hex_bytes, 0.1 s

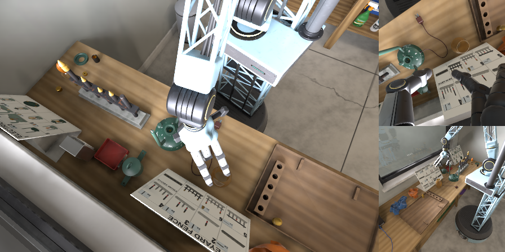R -10 660 189, 3 100 -5, 47 -5 -88, 46, tips 0 -36 176, 30 124 157, 0 34 178, -30 125 157. Base. Camera 974, -6 93 36, 100 6 0

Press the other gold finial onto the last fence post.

8588E68467F780377FB31800800800800800800800800800800800800800800800
